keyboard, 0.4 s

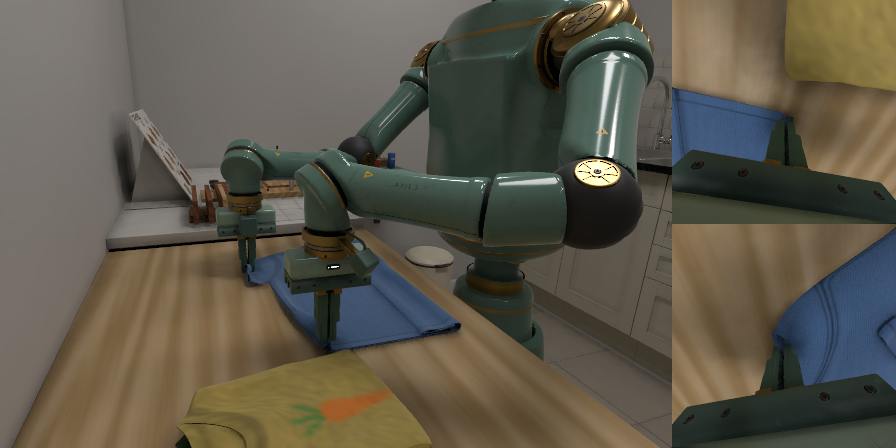R -175 332 807, -1 100 0, 95 1 32, 4. L -9 317 534, -1 100 -1, -95 -1 -32, 2. Base. Camera 347, 0 29 96, 100 -2 0

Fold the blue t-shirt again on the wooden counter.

R> d3 r9 x1 L> d1 r1 x2
